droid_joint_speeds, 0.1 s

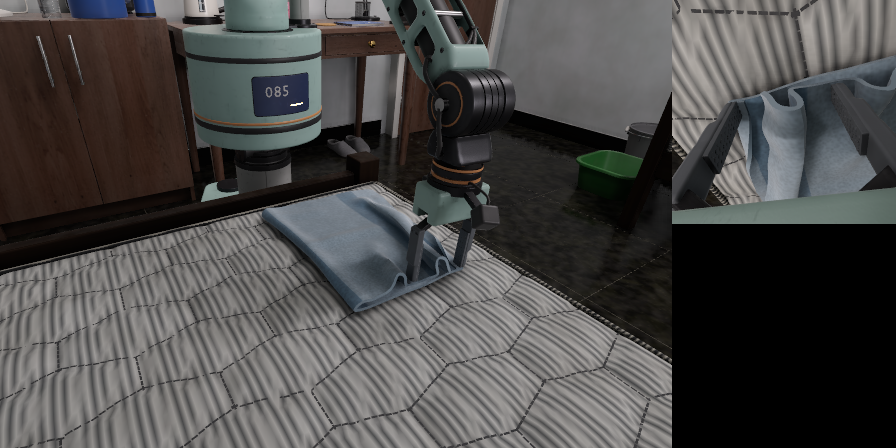R joints 0 81 -3 51 1 48 2, 743 -31 570, 0 -4 -100, -7 -100 4, 77. Torso joints 29. Camera 1078 -413 914, -74 46 -50, 52 86 2

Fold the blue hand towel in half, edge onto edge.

[0.04, -0.02, 0.03, 0.02, 0.00, -0.02, -0.07, 0.00, 0.000]
